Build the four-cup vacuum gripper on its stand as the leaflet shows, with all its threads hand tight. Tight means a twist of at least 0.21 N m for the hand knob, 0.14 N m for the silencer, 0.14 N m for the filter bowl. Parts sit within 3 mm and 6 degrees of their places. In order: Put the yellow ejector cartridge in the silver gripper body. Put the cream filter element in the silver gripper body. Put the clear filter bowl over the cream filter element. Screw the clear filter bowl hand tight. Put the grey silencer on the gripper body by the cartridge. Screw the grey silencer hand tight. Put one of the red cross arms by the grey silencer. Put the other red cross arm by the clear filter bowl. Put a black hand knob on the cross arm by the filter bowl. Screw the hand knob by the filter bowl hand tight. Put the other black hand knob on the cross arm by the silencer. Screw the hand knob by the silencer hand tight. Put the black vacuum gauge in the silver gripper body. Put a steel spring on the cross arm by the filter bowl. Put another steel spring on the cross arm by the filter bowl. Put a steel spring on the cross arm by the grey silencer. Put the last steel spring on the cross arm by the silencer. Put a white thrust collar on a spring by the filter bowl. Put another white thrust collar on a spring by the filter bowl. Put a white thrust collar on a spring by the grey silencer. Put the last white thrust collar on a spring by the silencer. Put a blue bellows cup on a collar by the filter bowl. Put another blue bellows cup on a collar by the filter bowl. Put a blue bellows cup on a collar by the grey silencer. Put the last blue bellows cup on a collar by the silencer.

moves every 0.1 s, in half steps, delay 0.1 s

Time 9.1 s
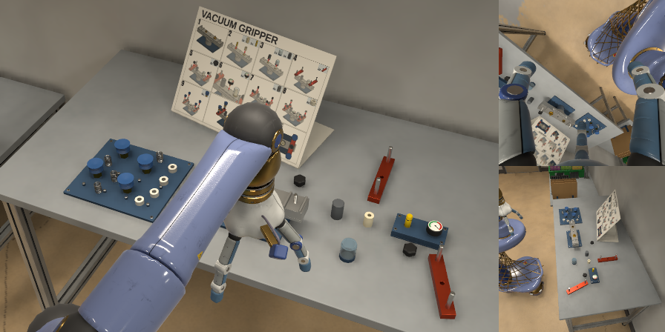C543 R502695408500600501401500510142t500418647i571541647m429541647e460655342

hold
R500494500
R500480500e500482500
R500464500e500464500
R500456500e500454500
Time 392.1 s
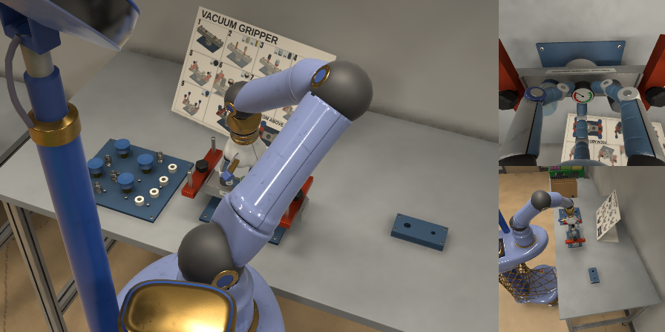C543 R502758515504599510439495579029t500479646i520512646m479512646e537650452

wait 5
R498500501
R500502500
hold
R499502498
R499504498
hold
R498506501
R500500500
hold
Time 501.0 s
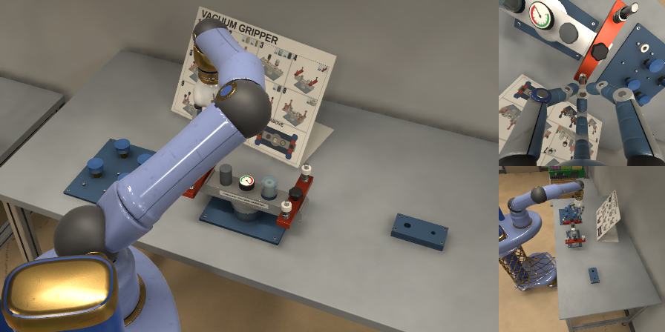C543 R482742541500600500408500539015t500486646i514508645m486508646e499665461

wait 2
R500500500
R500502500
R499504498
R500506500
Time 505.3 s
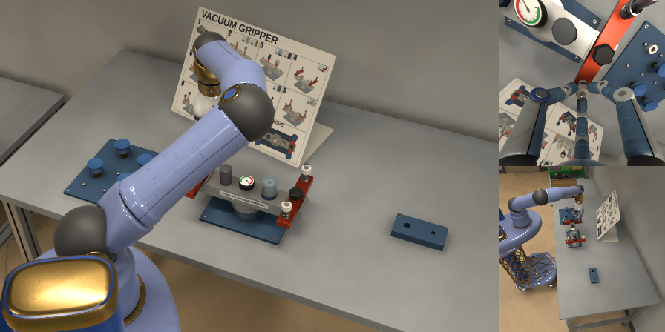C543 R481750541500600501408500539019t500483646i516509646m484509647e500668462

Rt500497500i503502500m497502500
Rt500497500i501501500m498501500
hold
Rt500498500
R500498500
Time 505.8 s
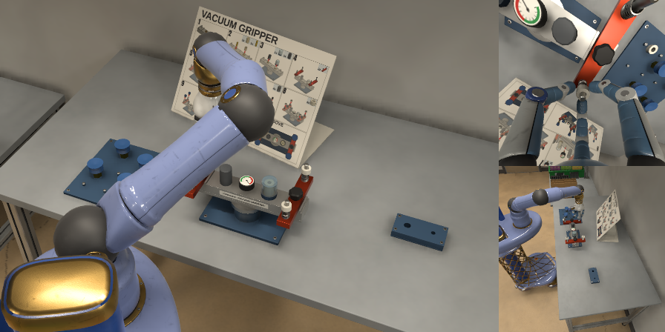C543 R481750541500600501408500539025t500480647i518510646m482511647e500668462

R500492500
R500486500i501500500
R499482498
R499476498
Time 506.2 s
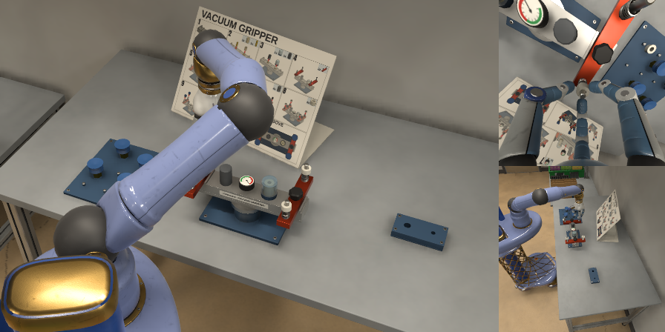C543 R481748541500600501408500539026t500479647i518510646m482511647e500668462

R500470500
R501472502
R500484500
hold
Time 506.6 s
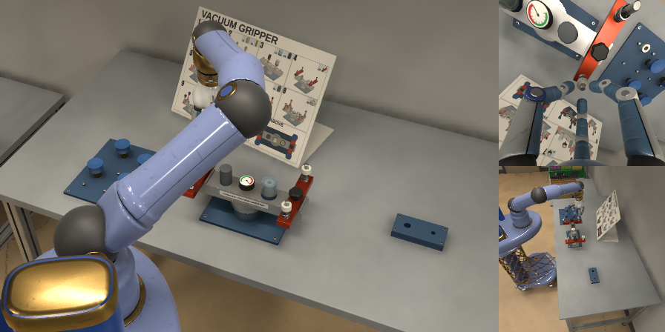C543 R481743541500600501408500539026t500479647i519511646m482511647e499666461

R500500500
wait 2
R498490501
R493482498500502500500
R471482488500510500500
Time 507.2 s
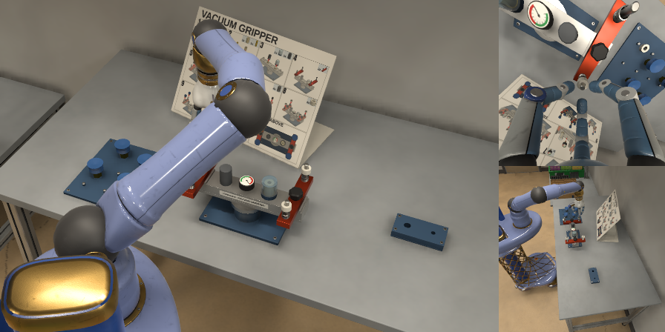C543 R481742541500600501408500539026t500479647i519511646m482511647e499665461

R446488479500520500500
R422494469500528500500
R412498464500532500500i499500500
R408506465498534501500
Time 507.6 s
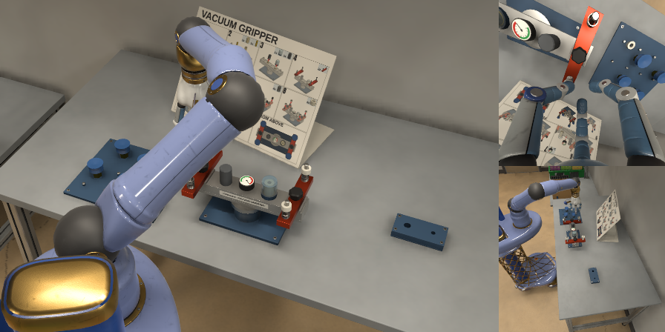C543 R471740537501600501414500550026t500478647i519510646m482511647e495659459

R411516468499534502500
R415532469499534502500
R422546469501534502500t500501500m501499499
R431564473501536502500m500499500
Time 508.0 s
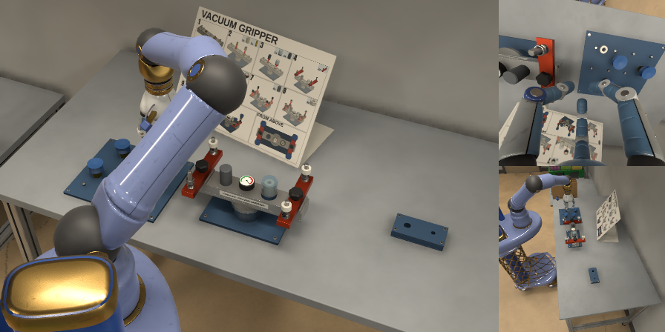C543 R453743530501600500429501570026t500478647i518511646m482511647e488652460

R441574478501534502500
R453584483499528502500
R462588486498522501500
R477582492500512500500
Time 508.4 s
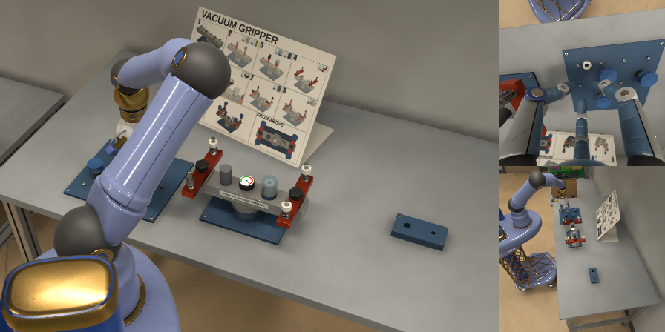C543 R441759525501600500448501585025t500479647i518511646m482510647e482652469

R489570497
R496550499
R499532498
R499514498
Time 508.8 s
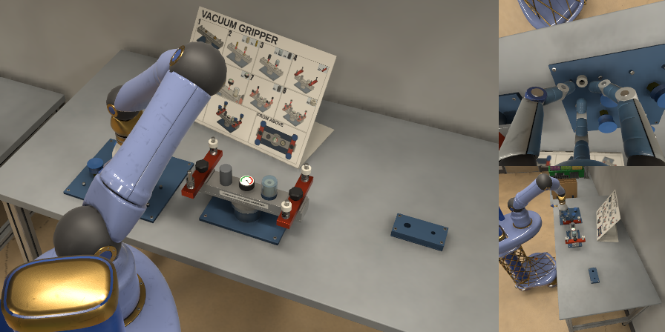C543 R438774524501600499452501588025t500479647i518511646m482510647e480659478

hold
hold
R500500500
R500504500
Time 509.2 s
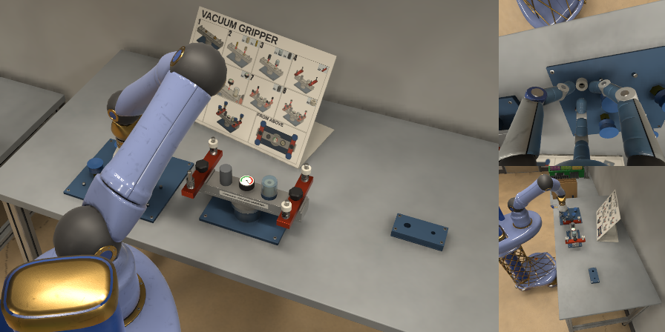C543 R437776524501600500452501588025t500479647i518511646m482510647e480659479

R500508500
R500510500
R500510500
R502510499
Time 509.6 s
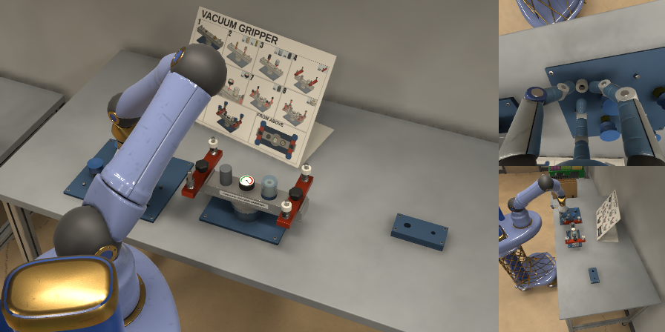C543 R437777524501600500452501588025t500479647i518511646m482510647e480660480

R501510498
R499510498
R500510500
R500508500
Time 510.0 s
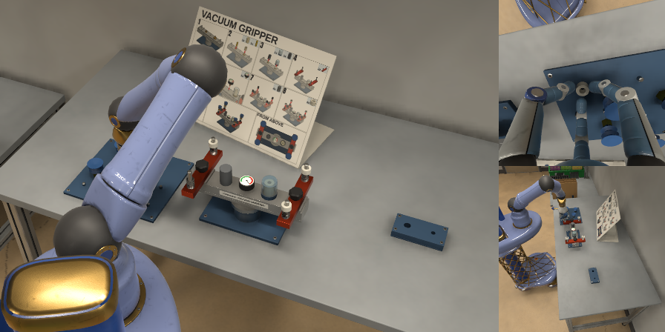C543 R437780523501600500452501588025t500479647i518511646m482510647e480661481

R502504499
R502502499
R500504500
R500504500
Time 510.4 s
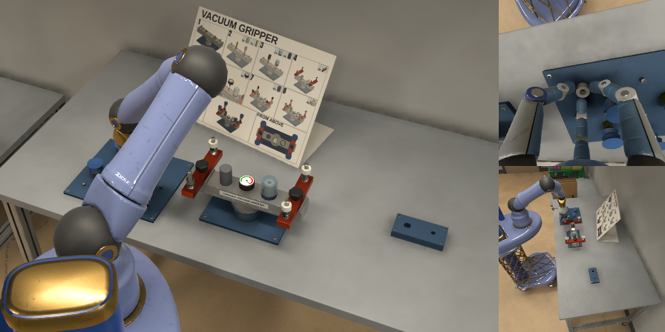C543 R438781523501600500452501588025t500479647i518511646m482510647e480662482

hold
hold
R499500498
hold
R500500500
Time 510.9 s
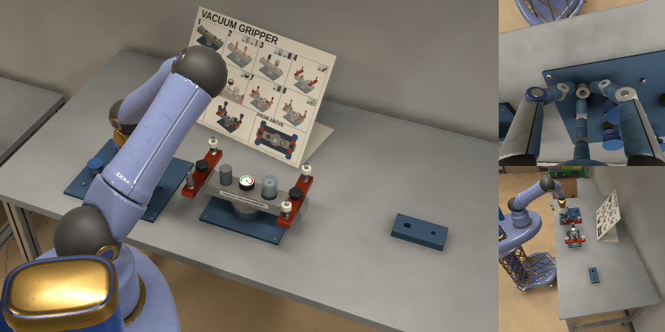C543 R438781523501600500452501588025t500479647i518511646m482510647e480662482

Rt500503500i498499500m503499500
Rt500505500i496498500m505498500
Rt500505500m505497500
Rt500505500i496498500m505497499
Rt500501499i498499499m503498498
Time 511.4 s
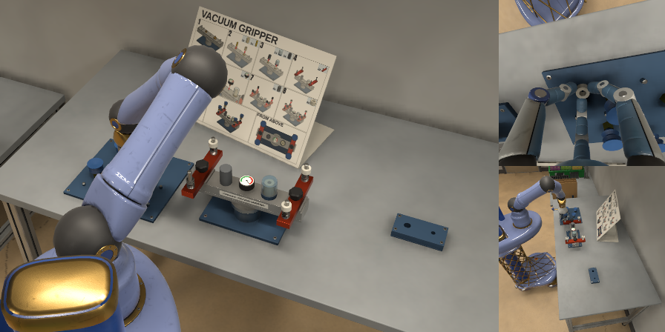C543 R438781523501600500452501588019t500483647i516509647m485509647e480663482

Rt500504498i494496497m507496496
Rt500507496i490494494m511494494
Rt500509496i489494494m511494494
hold
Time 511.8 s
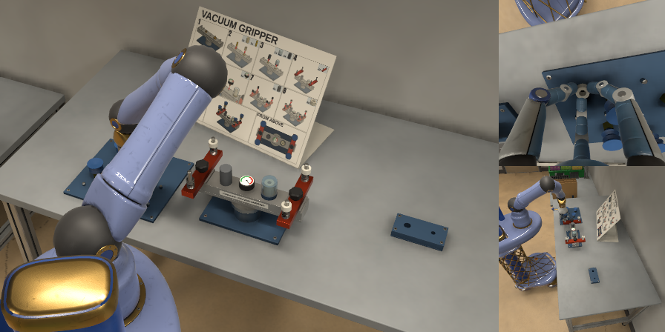C543 R438781523501600500452501588016t500484646i515508646m486508646e480663482

hold
R500494500
R500486500
R500474500
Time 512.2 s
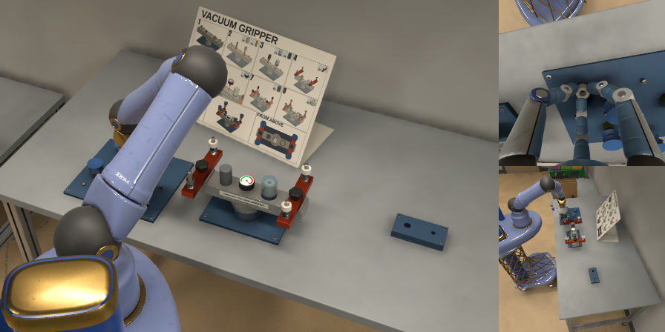C543 R438781523501600500452501588015t500485646i515508646m486507646e480662482

R500462500
R502448499
R504436499500498500500
R507428496500490500500
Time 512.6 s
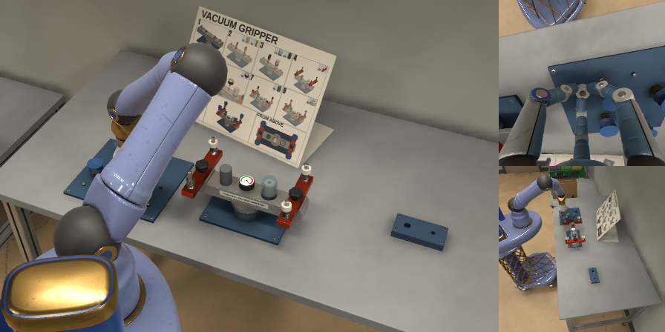C543 R438773523501600500452500588015t500485646i515509646m486507646e480658477

R511424495500478500500
R517422493498470501500
R520422492498468501500
R528424489500466500500
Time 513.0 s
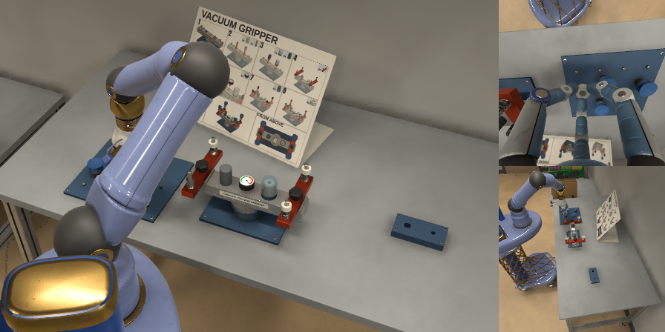C543 R440757522501600500441500581015t500485646i515509646m486507646e482651467

R534428488500466500500
R548438487498466501500
R562452485498468501500i490494495m511496495
R576470481498468501500
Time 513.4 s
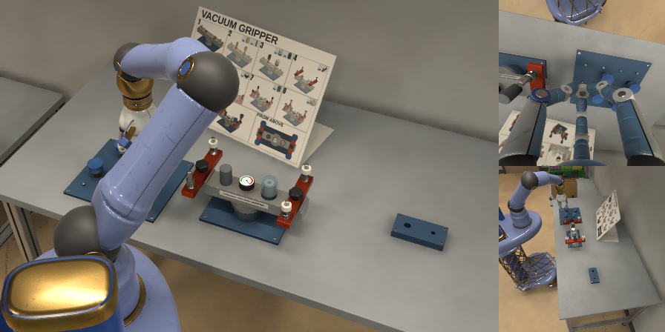C543 R447742520501600501423500564015t500485646i515509646m486507646e487648454

R578484476500468500500
R574494475499470498500
R566502478499476498500
R551512482498486499500e525522472
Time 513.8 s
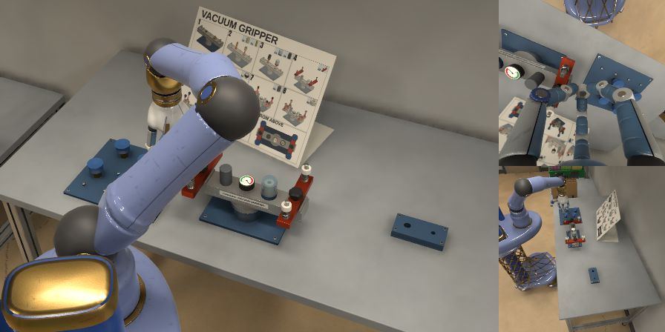C543 R462738515500600501411500545015t500485646i515508646m486508646e494652442

R536518487e518518484
R517518493
R504514499
hold
